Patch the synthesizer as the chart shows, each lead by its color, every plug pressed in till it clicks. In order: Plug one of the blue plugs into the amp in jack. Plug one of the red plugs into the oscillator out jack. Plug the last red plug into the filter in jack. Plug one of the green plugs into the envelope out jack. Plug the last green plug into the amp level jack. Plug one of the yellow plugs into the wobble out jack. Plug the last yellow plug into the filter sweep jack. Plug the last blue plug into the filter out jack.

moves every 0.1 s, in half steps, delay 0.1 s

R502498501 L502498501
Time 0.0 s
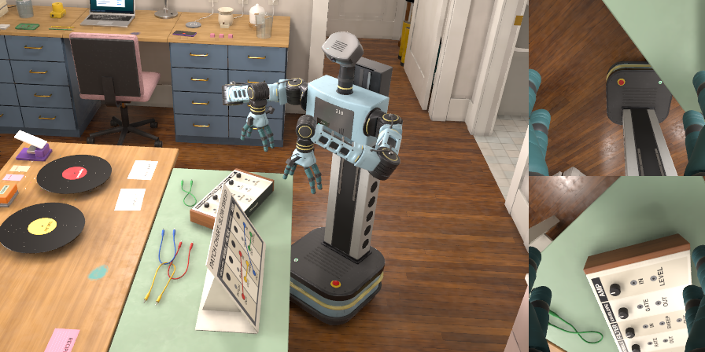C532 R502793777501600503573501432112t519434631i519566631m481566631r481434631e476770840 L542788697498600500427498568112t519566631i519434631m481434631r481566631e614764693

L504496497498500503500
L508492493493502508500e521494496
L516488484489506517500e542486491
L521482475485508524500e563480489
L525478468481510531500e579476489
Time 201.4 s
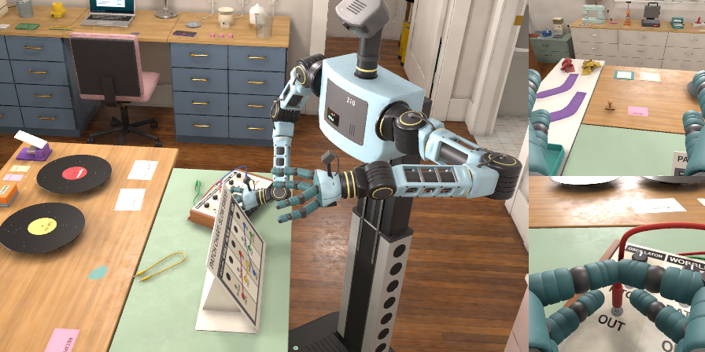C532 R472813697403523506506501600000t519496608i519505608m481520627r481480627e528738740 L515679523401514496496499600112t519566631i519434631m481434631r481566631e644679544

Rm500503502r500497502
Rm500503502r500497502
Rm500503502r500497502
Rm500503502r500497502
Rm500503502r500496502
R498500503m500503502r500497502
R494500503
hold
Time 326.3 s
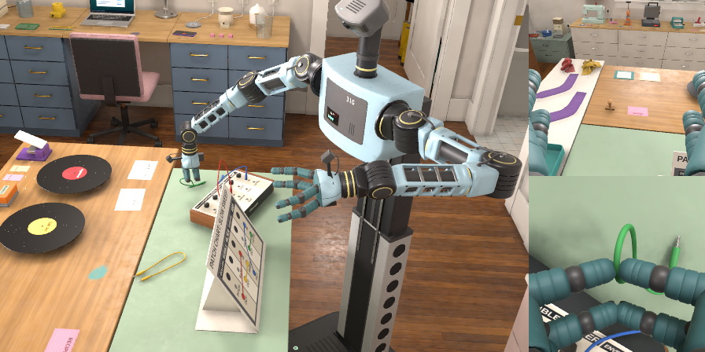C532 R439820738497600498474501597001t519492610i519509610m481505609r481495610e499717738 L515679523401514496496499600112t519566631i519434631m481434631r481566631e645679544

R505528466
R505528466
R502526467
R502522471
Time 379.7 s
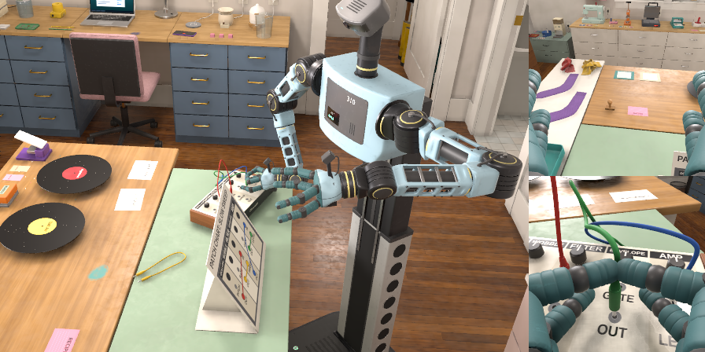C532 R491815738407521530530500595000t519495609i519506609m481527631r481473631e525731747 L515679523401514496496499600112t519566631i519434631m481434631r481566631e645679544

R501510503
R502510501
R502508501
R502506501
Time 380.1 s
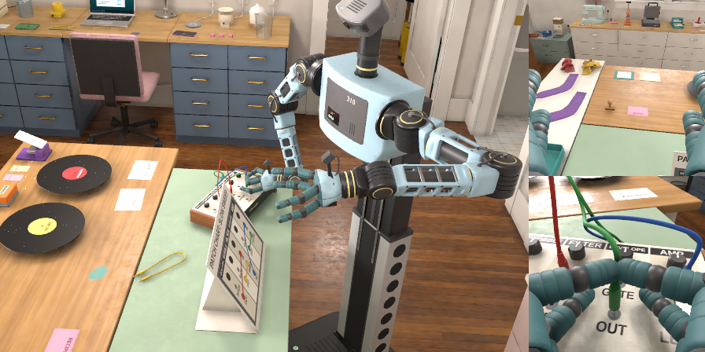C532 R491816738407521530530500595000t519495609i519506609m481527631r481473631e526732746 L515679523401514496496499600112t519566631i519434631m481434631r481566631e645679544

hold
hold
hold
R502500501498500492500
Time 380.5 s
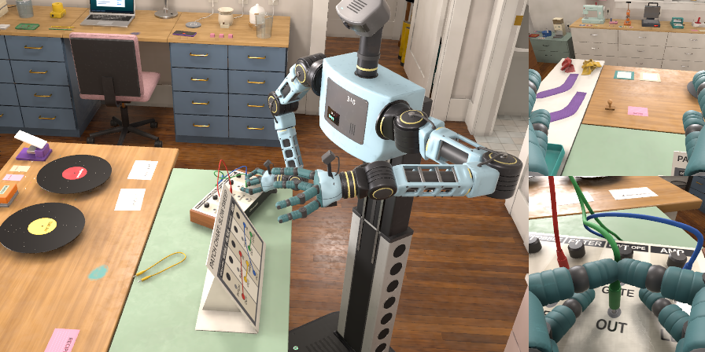C532 R491816738407521530530500595000t519495609i519506609m481527631r481473631e526732746 L515679523401514496496499600112t519566631i519434631m481434631r481566631e645679544

R503500499495500484500
R504500497492500477500
R504500497491500475500
R504500497493500480500
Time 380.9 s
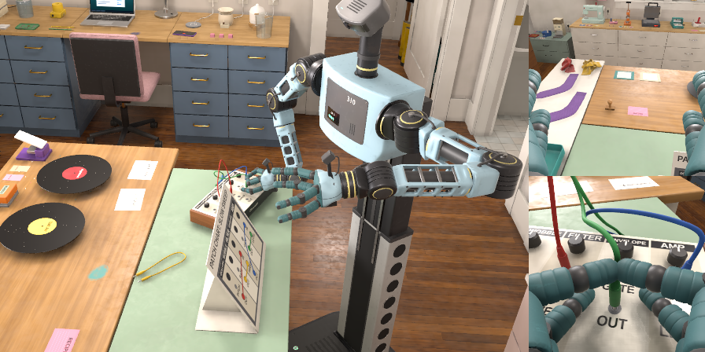C532 R492817738409531529530500595000t519495609i519506609m481527631r481473631e524728749 L515679523401514496496499600112t519566631i519434631m481434631r481566631e645679544

hold
hold
hold
hold
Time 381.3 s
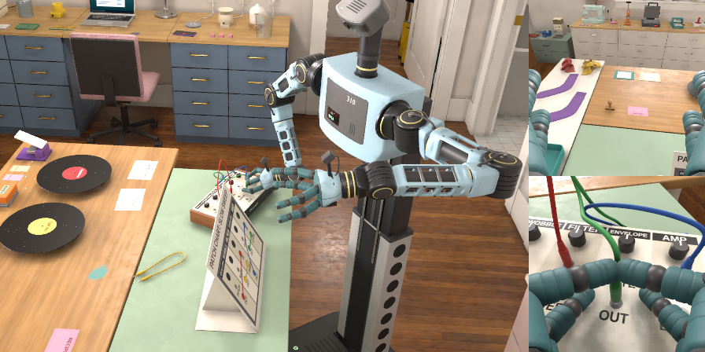C532 R492817737411536529530500595000t519495609i519506609m481527631r481473631e523726750 L515679523401514496496499600112t519566631i519434631m481434631r481566631e645679544

hold
hold
hold
Rm500495502r500505502
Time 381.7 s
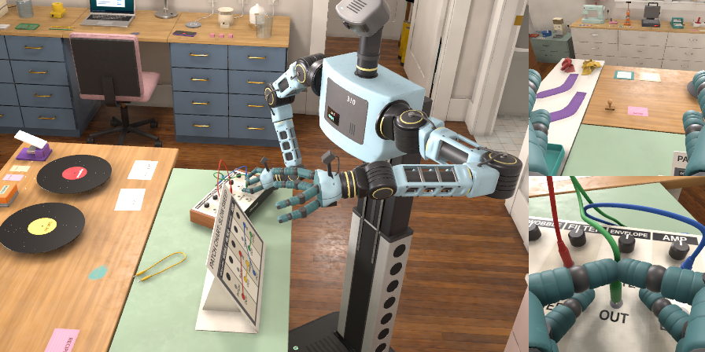C532 R492817737411536528530500595000t519495609i519506609m481527631r481473631e522726750 L515679523401514496496499600112t519566631i519434631m481434631r481566631e645679544

Rm500488497r500512497
Rm500488497r500512497
Rm500488497r500512497
Rm500490497r500510497
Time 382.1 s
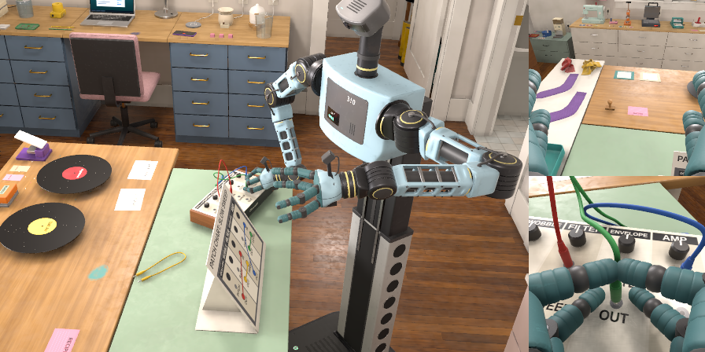C532 R492817737411536528530500595000t519495609i519506609m481515629r481485629e523726750 L515679523401514496496499600112t519566631i519434631m481434631r481566631e645679544

Rm500491497r500509497
Rm500491497r500509497
Rm500491497r500510497
hold
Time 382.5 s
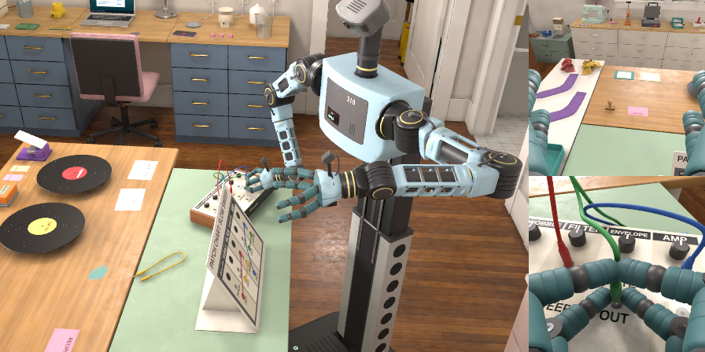C532 R492817737411536528530500595000t519495609i519506609m481510628r481489629e523726750 L515679523401514496496499600112t519566631i519434631m481434631r481566631e645679544

Rm500491496r500509496
hold
hold
hold
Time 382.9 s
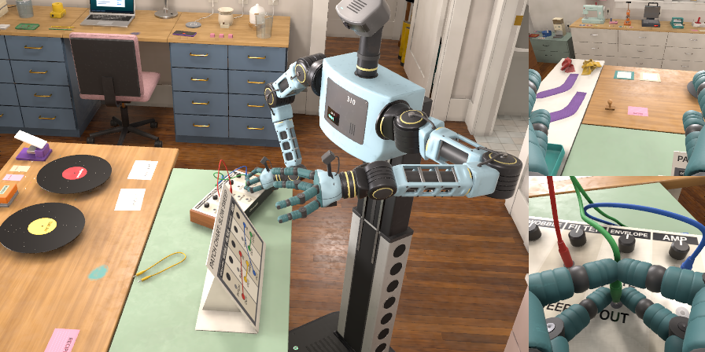C532 R492817737411536528530500595000t519495609i519506609m481510628r481489629e523726750 L515679523401514496496499600112t519566631i519434631m481434631r481566631e645679544

R501502503
R501506503
R501508503
R501508503
hold
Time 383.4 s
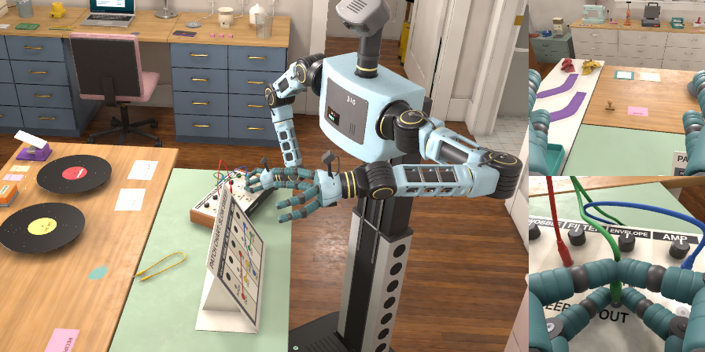C532 R492817738411536528530500595000t519495609i519506609m481510628r481489629e523727750 L515679523401514496496499600112t519566631i519434631m481434631r481566631e645679544

hold
hold
hold
R501500503
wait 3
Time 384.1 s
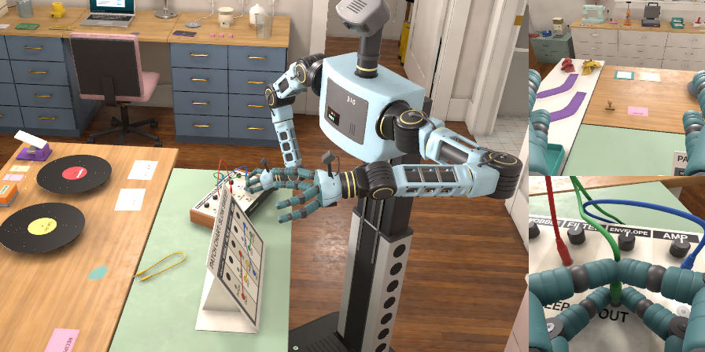C532 R492818738411536528530500595000t519495609i519506609m481510628r481488629e523727750 L515679523401514496496499600112t519566631i519434631m481434631r481566631e645679544

Rt500497507i500496502m500505499r500495499
Ri500500503
Rt500496507i500500503m500505499r500495499
Rt500495506i500502503m500507500r500494500
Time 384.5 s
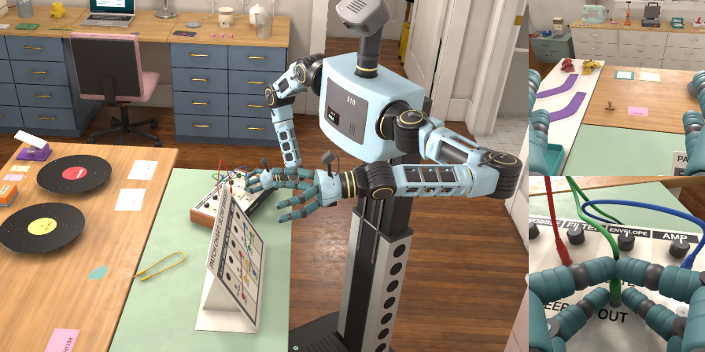C532 R492818738411536528530500595000t519492615i519507613m481513627r481485628e523727750 L515679523401514496496499600112t519566631i519434631m481434631r481566631e645679544

Rt500494506i500502503m500506502r500497502
Rt500494506i500502503m500502502r500500502
Rt500494506i500502503m500499502
Rt500494505i500502503m500499502r500501502
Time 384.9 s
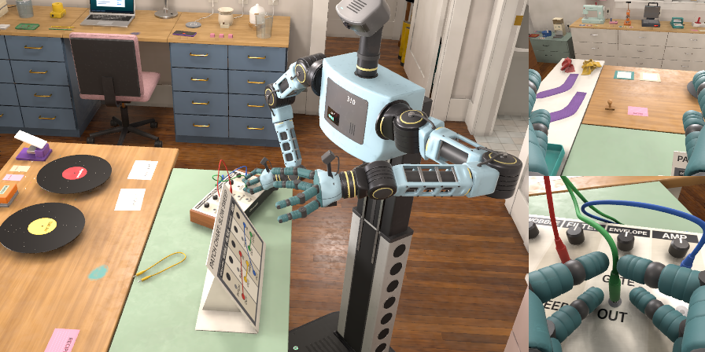C532 R492818738411536528530500595009t519484624i519509616m481518629r481482630e523727750 L515679523401514496496499600112t519566631i519434631m481434631r481566631e645679544

Rt500494505i500502503m500500502
Rt500493504i500503503
Rt500493504i500503503
Ri500503503
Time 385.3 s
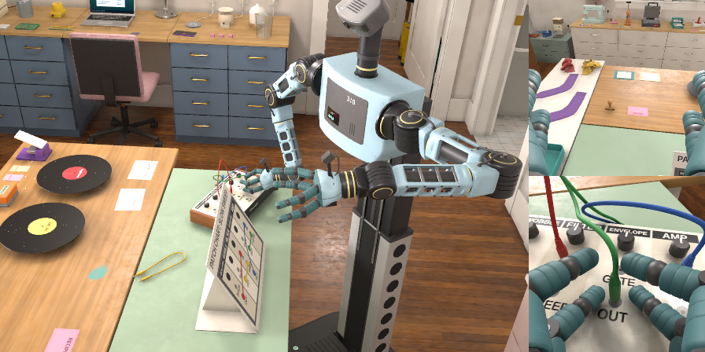C532 R492818738411536528530500595020t519476630i519512620m481518631r481482631e523727750 L515679523401514496496499600112t519566631i519434631m481434631r481566631e645679544

Ri500503503
Ri500503503
R502498501i500503503
R502492501i500503503
R500486500i500503503
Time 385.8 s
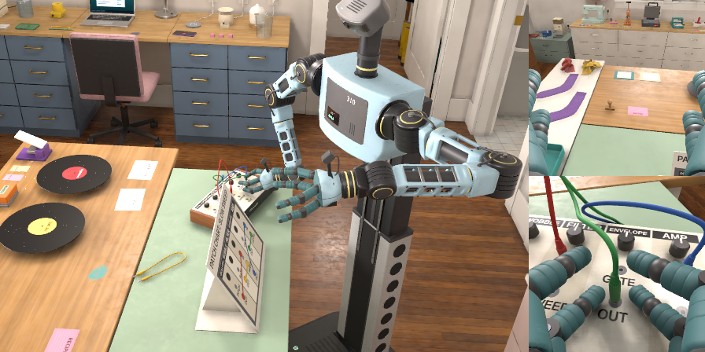C532 R492818738411536528530500595027t519473631i519516624m481518631r481482631e523727750 L515679523401514496496499600112t519566631i519434631m481434631r481566631e645679544

R500478500i500503502
R499474502i500503502
R501472503i500504502
R502474501i500503502
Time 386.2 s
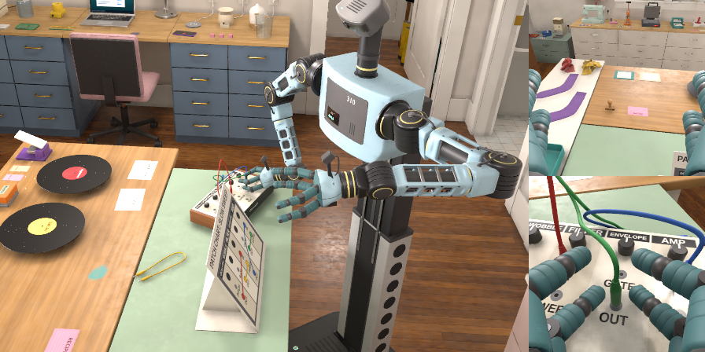C532 R492814738411536529530500595030t519473631i519519627m481518631r481482631e522724752 L515679523401514496496499600112t519566631i519434631m481434631r481566631e645679544

R502480501i500503502
Ri500503502
Ri500503502
Ri500503502
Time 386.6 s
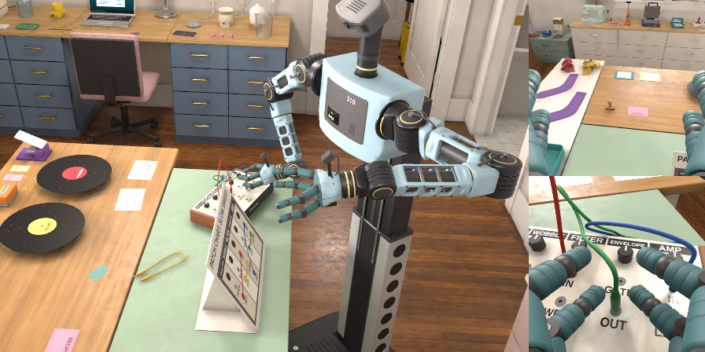C532 R492812738411536528530500595034t519473631i519523629m481518631r481482631e521722753 L515679523401514496496499600112t519566631i519434631m481434631r481566631e645679544

Ri500503502
hold
hold
R499502502
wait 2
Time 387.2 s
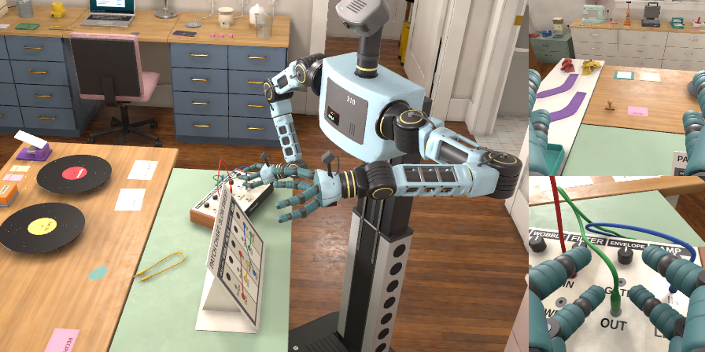C532 R492812738411536528530500595038t519473631i519527631m481518631r481482631e521722753 L515679523401514496496499600112t519566631i519434631m481434631r481566631e645679544

R500502500
hold
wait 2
Rm500494501r500506501
Rm500488496r500512496
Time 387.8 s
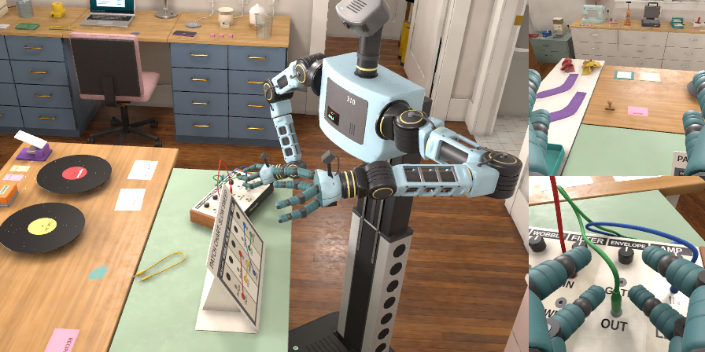C532 R492812738411536528530500595038t519473631i519527631m481517631r481483631e521723753 L515679523401514496496499600112t519566631i519434631m481434631r481566631e645679544

Rm500488496r500512496
Rm500488495r500512495
Rm500489495r500511495
Rm500489495r500511495
